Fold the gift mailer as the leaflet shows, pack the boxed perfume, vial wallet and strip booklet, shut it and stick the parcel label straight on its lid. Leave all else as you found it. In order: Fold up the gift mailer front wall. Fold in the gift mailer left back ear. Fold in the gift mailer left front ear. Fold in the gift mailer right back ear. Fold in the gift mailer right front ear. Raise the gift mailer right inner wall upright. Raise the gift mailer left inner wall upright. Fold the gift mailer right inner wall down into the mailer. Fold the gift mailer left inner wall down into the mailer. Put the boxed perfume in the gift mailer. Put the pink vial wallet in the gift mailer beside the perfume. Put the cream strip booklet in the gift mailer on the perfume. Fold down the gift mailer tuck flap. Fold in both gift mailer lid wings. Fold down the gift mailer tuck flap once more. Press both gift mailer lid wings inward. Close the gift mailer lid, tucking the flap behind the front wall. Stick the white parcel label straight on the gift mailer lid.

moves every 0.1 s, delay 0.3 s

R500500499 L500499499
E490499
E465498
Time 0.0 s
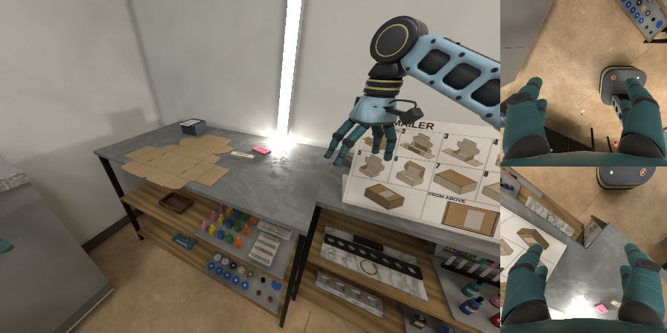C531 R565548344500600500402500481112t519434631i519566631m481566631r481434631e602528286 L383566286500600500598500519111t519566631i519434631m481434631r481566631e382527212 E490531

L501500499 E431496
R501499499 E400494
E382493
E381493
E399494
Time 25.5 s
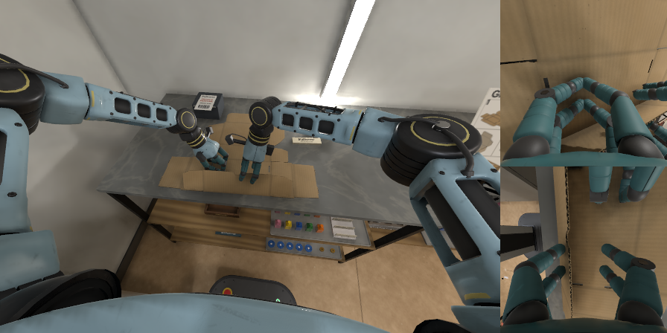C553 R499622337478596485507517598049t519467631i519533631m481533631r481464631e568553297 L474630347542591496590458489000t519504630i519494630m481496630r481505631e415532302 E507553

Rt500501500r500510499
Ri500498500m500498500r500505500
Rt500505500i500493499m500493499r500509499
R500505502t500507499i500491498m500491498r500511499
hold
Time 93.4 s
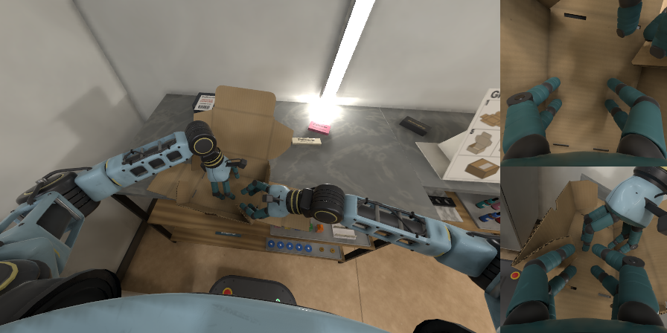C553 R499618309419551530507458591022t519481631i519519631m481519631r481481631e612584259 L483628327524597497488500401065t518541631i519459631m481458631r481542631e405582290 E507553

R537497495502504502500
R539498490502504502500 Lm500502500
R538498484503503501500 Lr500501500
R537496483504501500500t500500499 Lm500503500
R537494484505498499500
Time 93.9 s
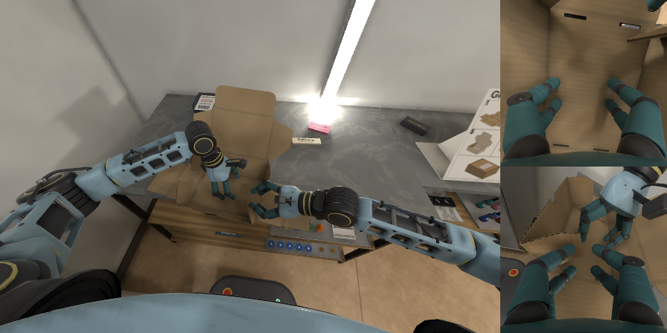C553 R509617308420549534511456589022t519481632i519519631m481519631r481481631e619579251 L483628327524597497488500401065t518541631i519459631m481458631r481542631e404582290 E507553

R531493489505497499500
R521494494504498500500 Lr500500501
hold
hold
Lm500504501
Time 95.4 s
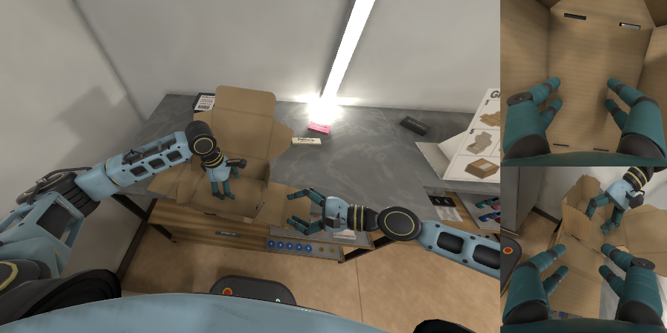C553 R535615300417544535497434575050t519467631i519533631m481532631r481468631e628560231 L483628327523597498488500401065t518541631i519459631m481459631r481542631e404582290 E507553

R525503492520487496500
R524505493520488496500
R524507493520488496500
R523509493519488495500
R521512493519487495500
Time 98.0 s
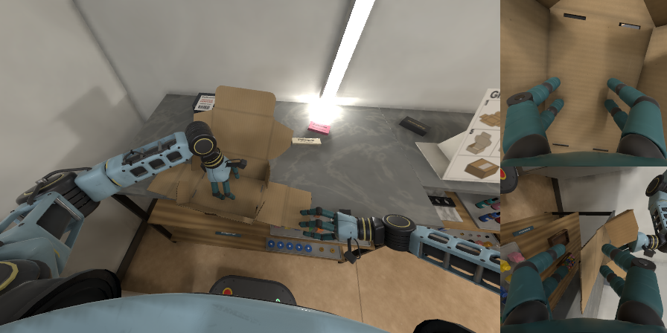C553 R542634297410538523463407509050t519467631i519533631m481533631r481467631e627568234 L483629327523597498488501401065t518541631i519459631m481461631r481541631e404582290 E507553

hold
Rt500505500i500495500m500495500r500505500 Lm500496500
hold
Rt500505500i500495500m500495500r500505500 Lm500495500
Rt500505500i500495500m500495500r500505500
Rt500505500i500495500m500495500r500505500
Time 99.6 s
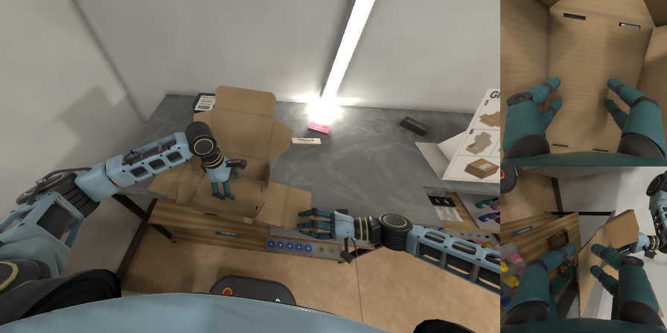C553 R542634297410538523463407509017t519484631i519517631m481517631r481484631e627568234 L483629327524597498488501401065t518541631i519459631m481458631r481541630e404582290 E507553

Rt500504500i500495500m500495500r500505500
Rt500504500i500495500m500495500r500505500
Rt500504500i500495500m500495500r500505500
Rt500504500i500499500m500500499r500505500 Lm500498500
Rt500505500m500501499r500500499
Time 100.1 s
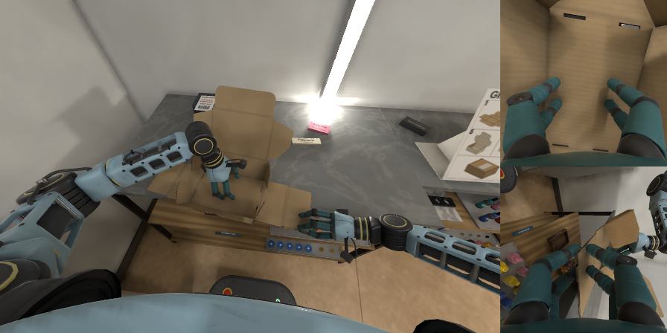C553 R542634297410538523463407509004t519490631i519510631m481510631r481491631e627568234 L483629327523597497488500401065t518541631i519459631m481458631r481541631e404582290 E507553

Rt500504498i500491496m500491496r500508496
Rt500511494i500477488m500477489r500520489
Rt500518488i500466478m500467480r500530480
R500500500t500520487i500466477m500467478r500532478
Ri500468478m500469480
Lm500499500r500501501
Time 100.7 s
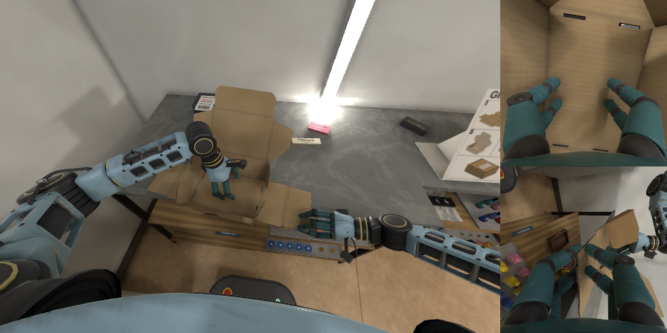C553 R542634297410538523463407509000t519493630i519508631m481507630r481493631e627568234 L483629327524597497488500401065t518541631i519459631m481458631r481541631e405582290 E507553

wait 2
Le502507497
Le506518492
Lm500499501e511529488
Le516536484
L500501499t500495501i500505500m500504501r500496501e518536483
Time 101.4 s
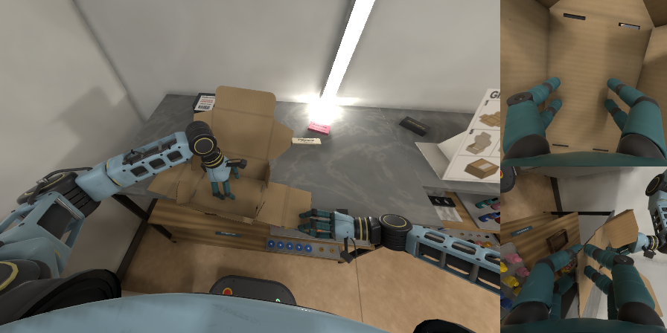C553 R542634297410537523464407509000t519493630i519507631m481507630r481493631e627568234 L483629327523597497488500401065t518541631i519459631m481458631r481541631e405584289 E507553

L498487497502501498500m500504500r500496500
L495470496504503497500t500495501
L492454493507507494500t500496500i500505500m500504499r500496499
L489446491509510492500m500505500r500496500
L485448489511513491500m500505500r500496500
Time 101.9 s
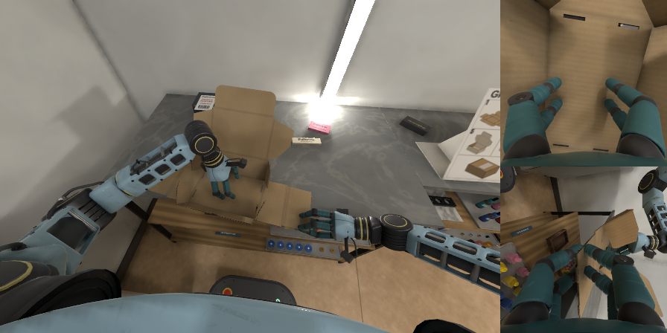C553 R542633297410537523464407509000t519493630i519507630m481507630r481493631e627567234 L483627327524597498488501401057t518536631i519463631m481461632r481539632e409593284 E507553

L482453487512515490500t500497499i500504499r500496499
L478462486513517489500t500499500i500501500r500498500
L474470486513517488500
R503500499 L470479486514518488500t500501500
R508500498 L467486486514517488500
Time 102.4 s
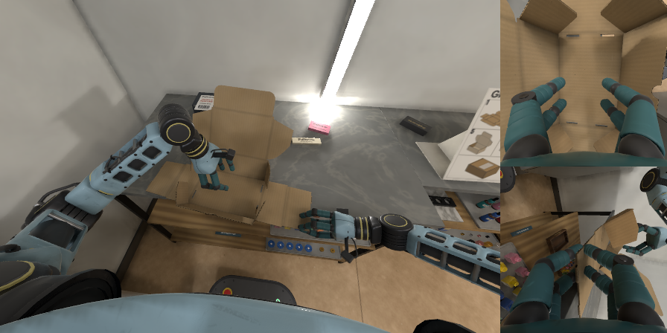C553 R542633297410537523464407509000t519493630i519507630m481507630r481493631e627567234 L479608323535593506475516405048t518532631i519468631m481466631r481534631e400588280 E507553

R515500497500498499500 L466492485514517488500
R523500496500497500500 L466497485514517488500
R530500495500496500500 L466500486514518489500
R536501494500496500500 L466502488515518489500
R540501492500495499500 L465506490515518489500
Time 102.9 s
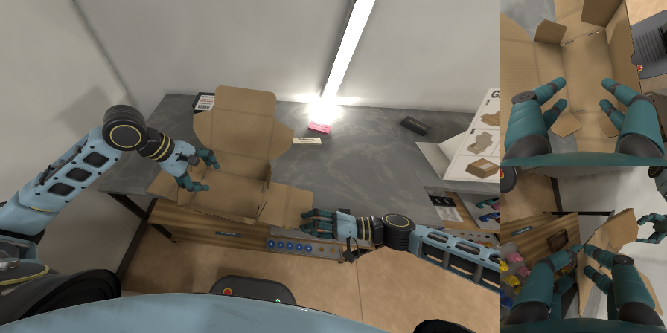C553 R544633297410537522464407509000t519493630i519507630m481507630r481493631e627566233 L467601318552584513459538417049t518533631i519467631m481467631r481533631e383579261 E507553

R542501492500495499500 L463510491514517489500
R542501493500495499500 L463514492514516490500
R542501493500495499500i500470480m500471481r500532477 L465517492514516490500
R539501494499495499500 L466520492514516489500
R535500495499495499500 L467523492513517489500e515516478
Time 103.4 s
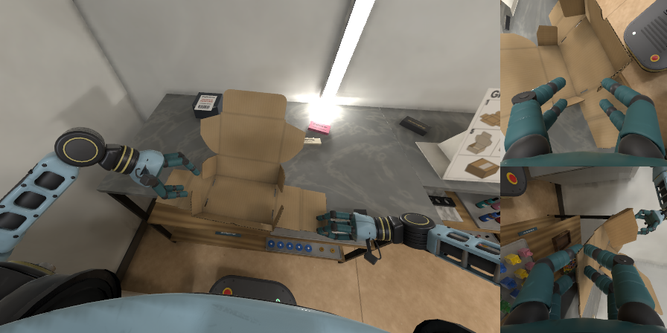C553 R558633295409537517463407506000t519493630i519507630m481507630r481493631e628562230 L454602314568572514449560438049t518533631i519467631m481467631r481533631e384586240 E507553

R528500496 L468526492513517488500
R496500500500501500500 L499500499500500500500
hold
hold
hold
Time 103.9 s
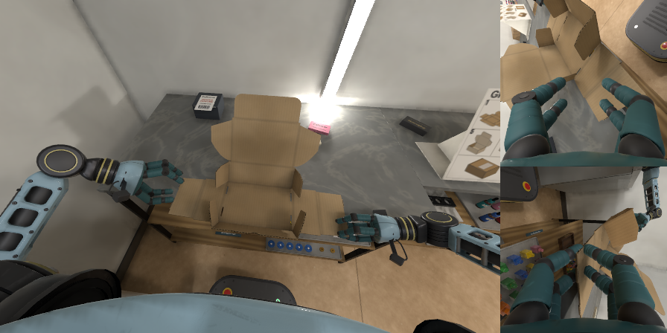C553 R571633293408537511463407504000t519493630i519506630m481507630r481494631e628562230 L447606313575565513448571452049t518533631i519467631m481467631r481533631e388591234 E507553

hold
hold
Le496494500
Le493490499
L499499499
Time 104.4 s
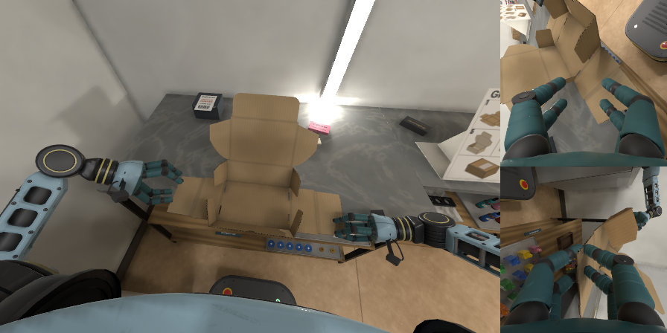C553 R567633293408537514464407505000t519493630i519506630m481507630r481494631e628562230 L446606313575564513448571453049t518533631i519467631m481467631r481533631e388591234 E507553

hold
hold
hold
hold
E501500
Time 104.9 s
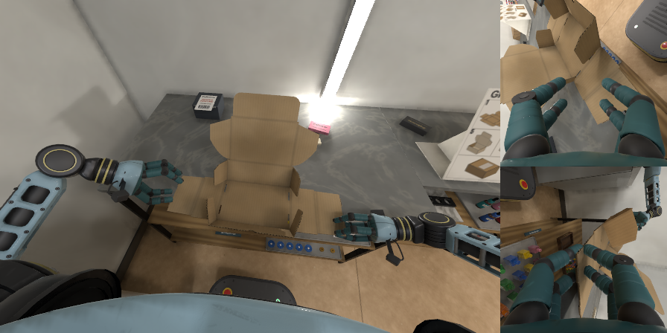C553 R567633294408537514464407505000t519493630i519506630m481507630r481494631e628562230 L446606313575564513448571452049t518533631i519467631m481467631r481533631e386588234 E507553

E514498
E539494
E572488
E605483
E631478
R499500499 E649475
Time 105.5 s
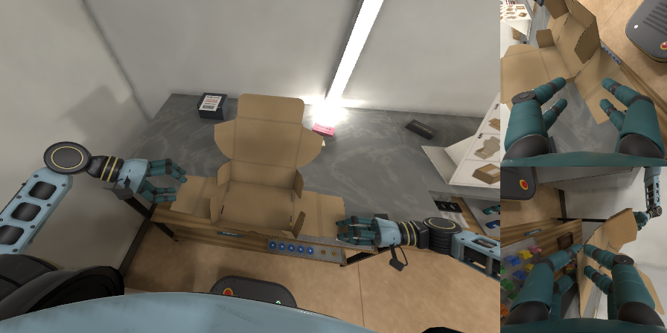C552 R575633284410537525464407510000t519493630i519506630m481507630r481494631e627562214 L457606319577564504442571459049t518533631i519467631m481467631r481533631e388589248 E514552

E657474
E654475
Ri500471481m500471482r500533476 E640477
E616481
E585486
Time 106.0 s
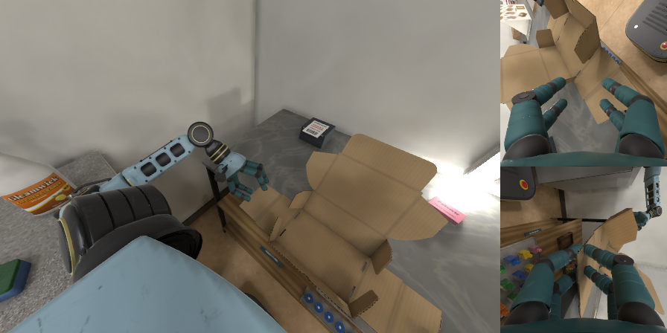C546 R592636226445537575478407530000t519493630i519506630m481507630r481493631e589564138 L521609326562564455430571504049t518533631i519467631m481467631r481533631e423591313 E553545

E550492
hold
hold
hold
hold
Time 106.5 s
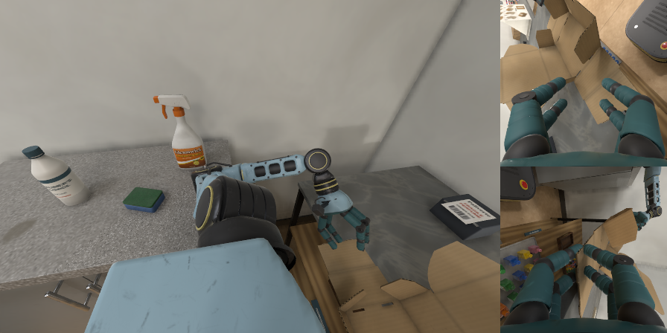C541 R579637180490537592496407537000t519493630i519506630m481507630r481494631e533566105 L566610302532564430441571538049t518533631i519467631m481467631r481533631e475593340 E582540

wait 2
Le499497502
Le497483510
Le495467518
Le495456522
Le496452522
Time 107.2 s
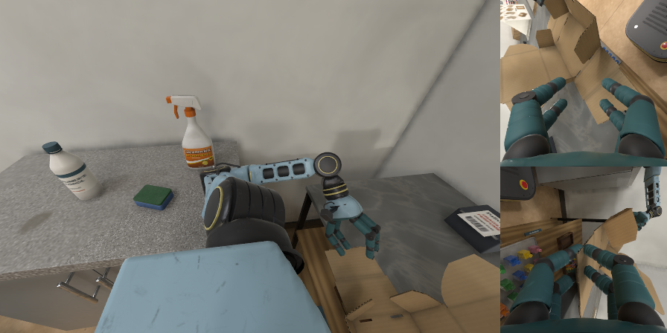C541 R578637179491537593496407537000t519493630i519506630m481507630r481494631e531566105 L568610301531564430441571539049t518533631i519467631m481467631r481533631e476592341 E583540

Le499453519
Le501456516
Le503460513
Le504466510
hold
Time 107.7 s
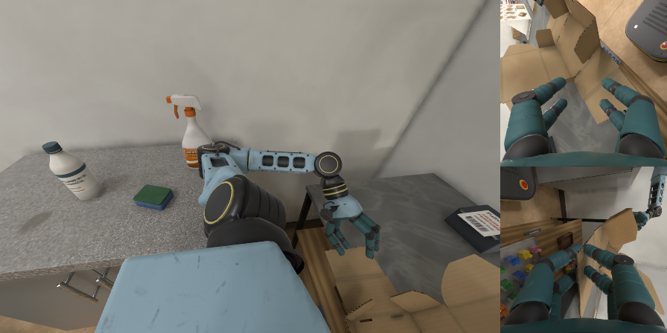C541 R578637179491537593496407537000t519493630i519506630m481507630r481494631e531566105 L568610301531564430441571539049t518533631i519467631m481467631r481533631e475575349 E583540

hold
hold
hold
hold
hold
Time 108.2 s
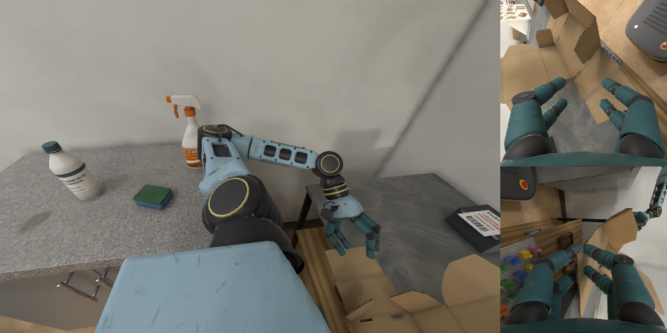C541 R578637179491537593496407537000t519493630i519506630m481507630r481494631e530566105 L568610301531564430441571539049t518533631i519467631m481467631r481533631e476566351 E583540

E493501
Rt500521487i500472482m500472483r500533475 E474504
E444509
E411514
E381519
E359523
E346526
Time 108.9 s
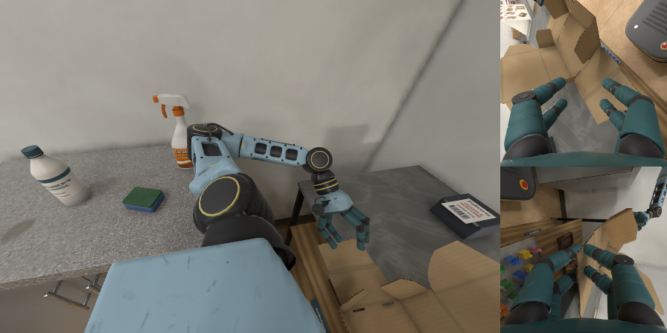C542 R583637190479537591491407536000t519493630i519506630m481507630r481494631e546565110 L558610309540564435437571531049t518533631i519467631m481467631r481533631e460565347 E576541

E344526
E352525
E371521
E398517
E433511
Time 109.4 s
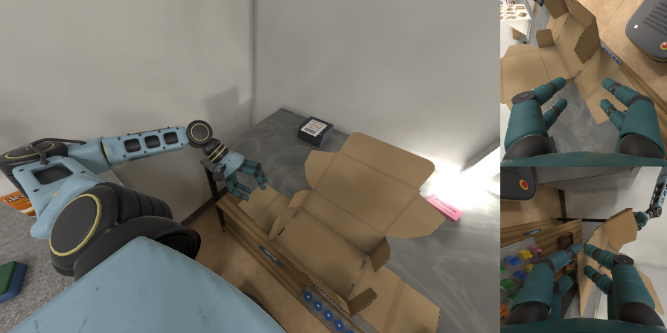C549 R588634257423537552469407520000t519493630i519506630m481507630r481494631e615563174 L487607328574564479433571480049t518533631i519467631m481467631r481533631e390563289 E533548

hold
hold
hold
hold
hold
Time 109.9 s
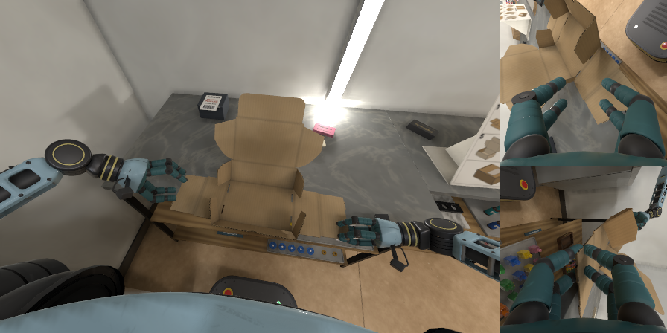C553 R567633293408537514464407505000t519493630i519506630m481507630r481494631e628561229 L446606313576564513448571452049t518533631i519467631m481467631r481533631e375561236 E507553

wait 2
R500501499i500472483r500534474
Re499499502 L500500499e500495501
Re499497504 Le500490502
Re498495505 Le500485503
Re497494507 Le500481504
Re496493507 Le500477505
Re496491508 Le499474506
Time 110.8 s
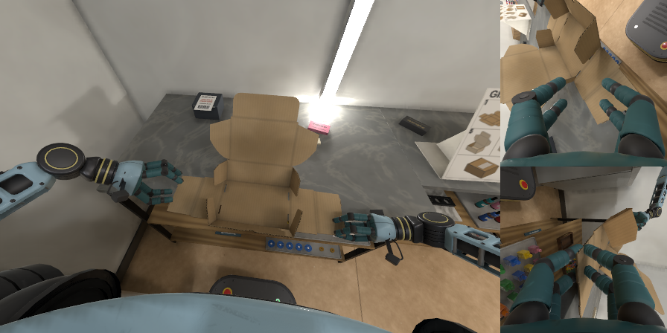C553 R567634294408537513464407505000t519493630i519507630m481507630r481494630e628562231 L446607313576564513448571452049t518533631i519467631m481467631r481533631e375561236 E507553

Re495491508 Le499473507
Re495491509 Le499471509
Re494491508 Le499471510
Re494492508 Le499472510
Re495492506 Le500476509
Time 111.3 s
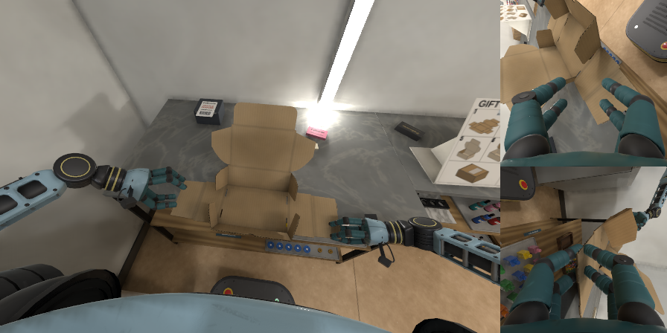C553 R567644294408536513464407505000t519493630i519507630m481507630r481494630e626569234 L446617313576564513448571452049t518533631i519467631m481467631r481533631e375561238 E507553

Re496494505 L500499499e500481507
R500499499
hold
hold
hold
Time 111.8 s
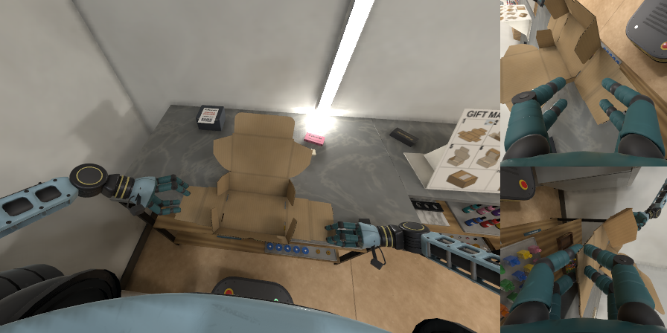C553 R567652293408536513464407505000t519493630i519507630m481507630r481494630e624574236 L446625313576564514448571452049t518533631i519467631m481467631r481533631e375560241 E507553

R504500499500499499500 L492505497504505497500
R508501499500498499500 L484512495508510493500e502511496
R512501499 L477518494512514490500e504518496
R514501499500498499500e498503499 L475520494514516489500e505523498
R514501499500498499500 L475523493514517488500e507528501
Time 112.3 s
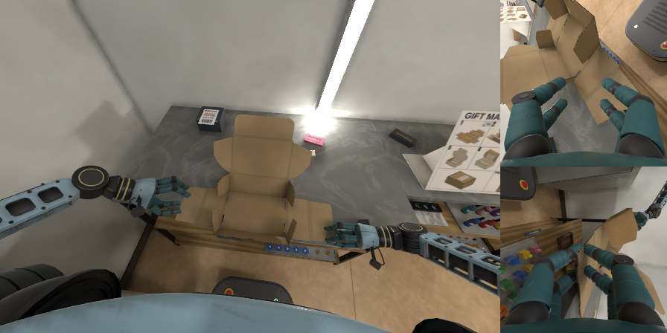C553 R568653293408537513463407505000t519493630i519507630m481507630r481494630e624575236 L444627312577562512448573456049t518533631i519467631m481467631r481533631e375561241 E507553

R514502499499498498500 L476527493515517489500e510535503
R511501499 L477532494515517489500
L479537494514517489500
L487542494513516490500
L495544495511514491500
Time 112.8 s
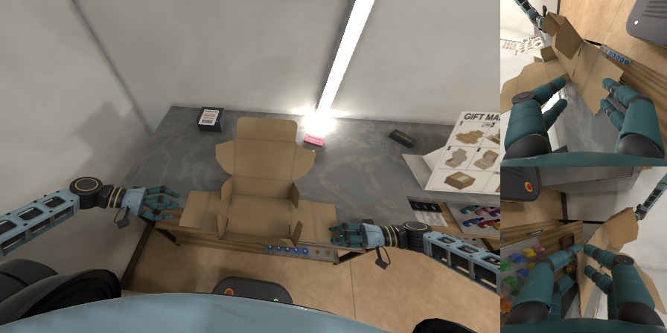C553 R573654293408538510463407503000t519493630i519507630m481507630r481494630e624576236 L435637310588548505454587482049t518533631i519467631m481467631r481533631e378573241 E507553

L501534496508510494500
hold
hold
hold
hold
